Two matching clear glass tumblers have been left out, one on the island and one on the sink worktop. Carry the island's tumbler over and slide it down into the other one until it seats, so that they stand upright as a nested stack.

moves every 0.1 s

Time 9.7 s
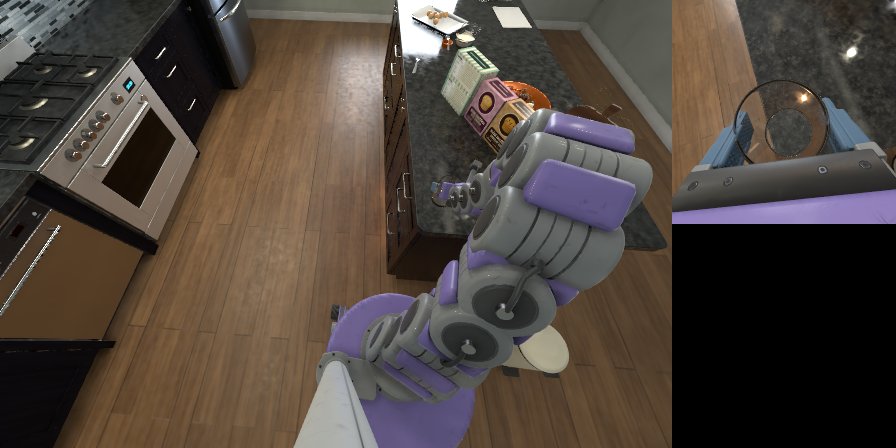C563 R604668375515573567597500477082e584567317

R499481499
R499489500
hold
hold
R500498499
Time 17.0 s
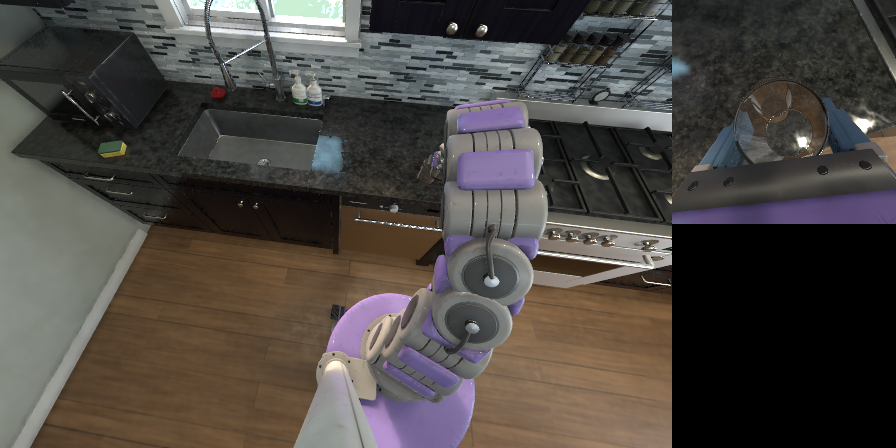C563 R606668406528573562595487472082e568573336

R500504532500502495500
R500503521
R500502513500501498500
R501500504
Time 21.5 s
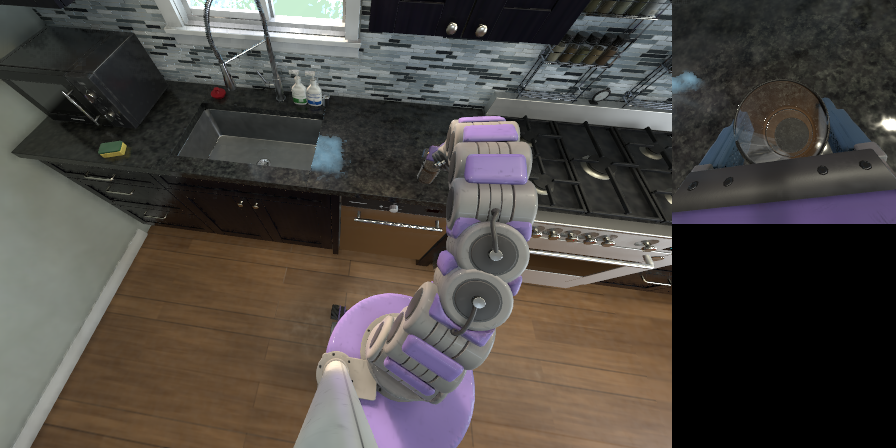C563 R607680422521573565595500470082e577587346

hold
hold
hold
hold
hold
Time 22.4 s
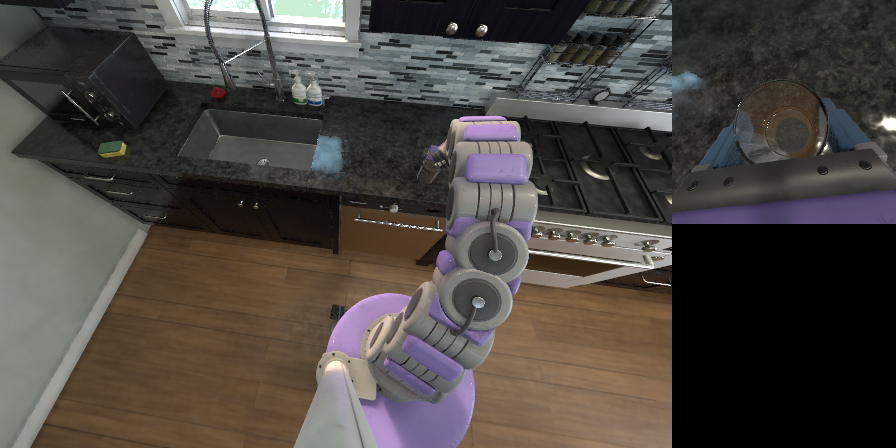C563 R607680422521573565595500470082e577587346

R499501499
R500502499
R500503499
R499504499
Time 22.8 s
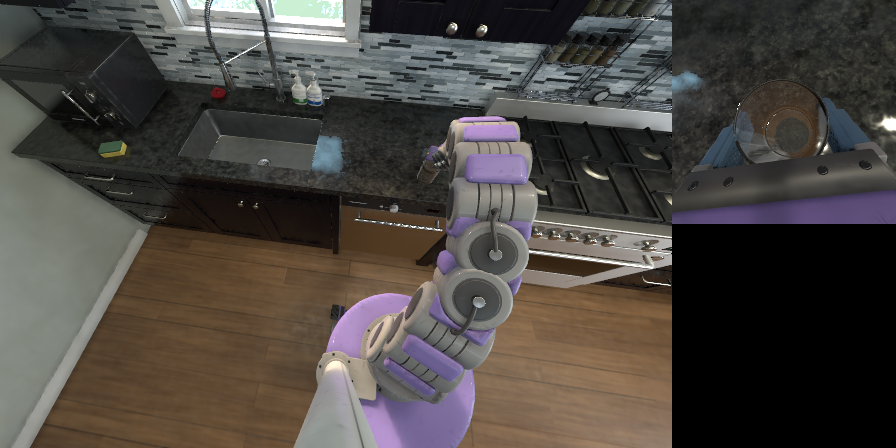C563 R607680423521573566595500470082e578588347

R500498499
R500498499
hold
hold
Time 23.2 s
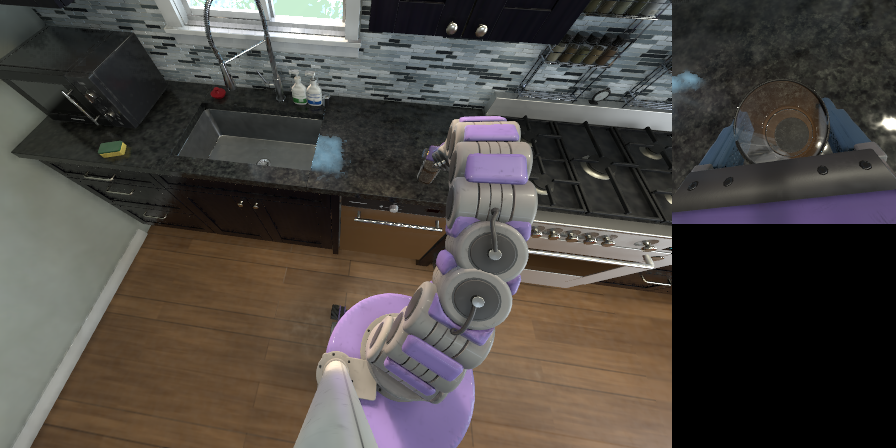C563 R607680422521573565595500470082e578587346

hold
hold
R499499499500500500514
hold
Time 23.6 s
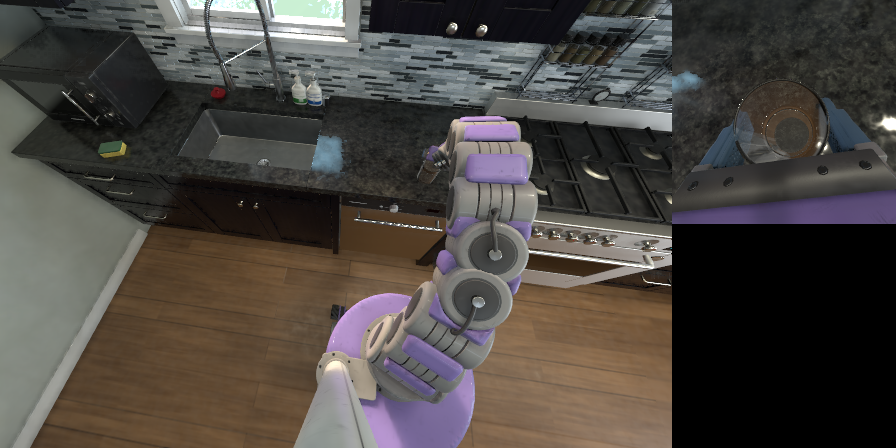C563 R607680422520573565595500470084e578587346

hold
hold
hold
hold
R498495495
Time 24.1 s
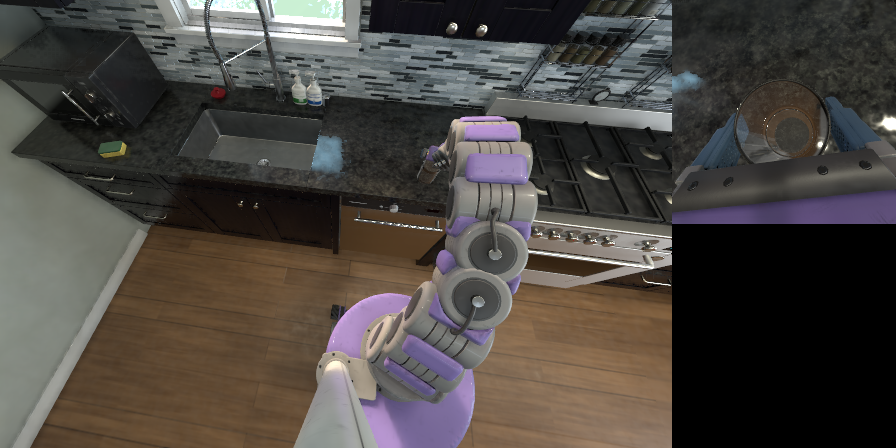C563 R607680422520573565595500470094e578587346

R497490491
R496483486
R494477482
R492470477
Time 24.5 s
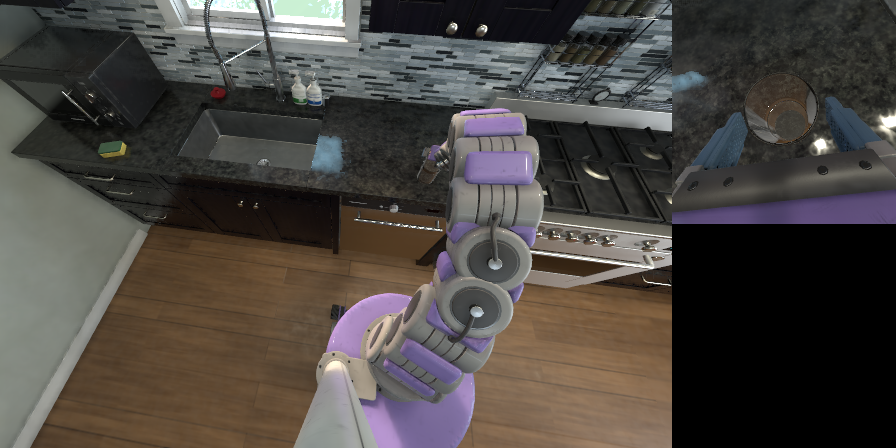C563 R605672416521573565595500470094e574581342

R490466475
R491468476
R492473481
R494481487
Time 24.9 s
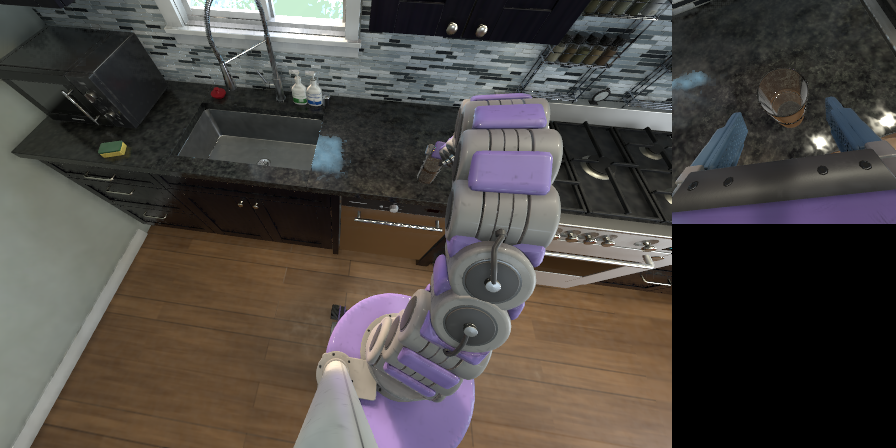C563 R603659407521572566595500470094e570568334

R496488491
R498494496
hold
hold
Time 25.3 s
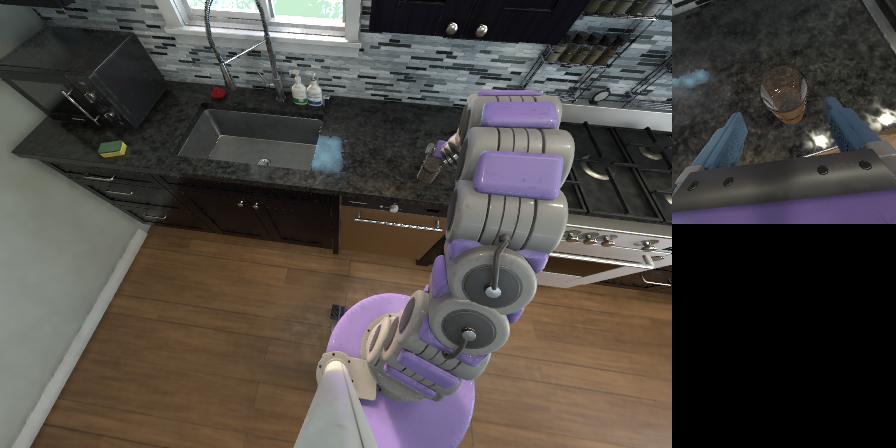C563 R602658406520573565595500470094e571565332

hold
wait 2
R500498498
R501498498
R501498499
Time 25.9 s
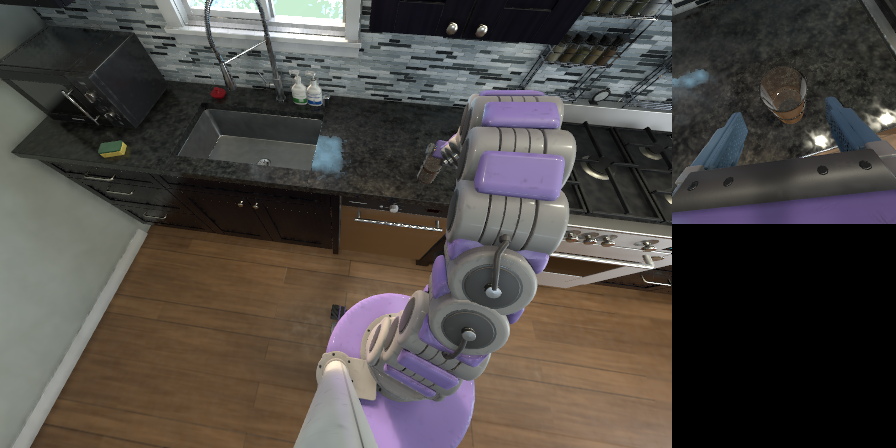C563 R602658406520573565595500470094e571564332

hold
hold
hold
hold
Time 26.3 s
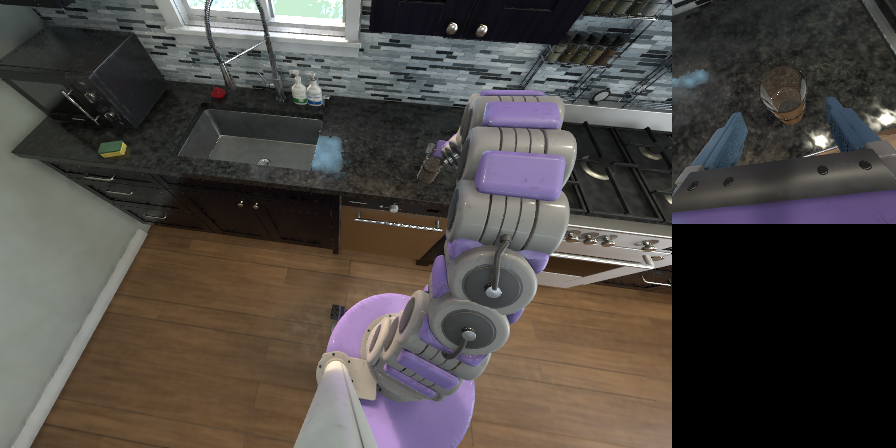C563 R602658406520573565595500470094e571564332

hold
hold
hold
hold
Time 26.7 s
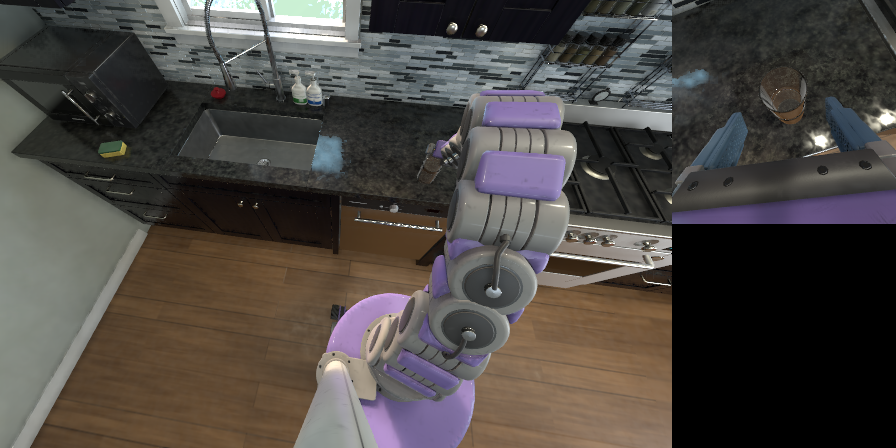C563 R602658406520573565595500470094e571564332

done
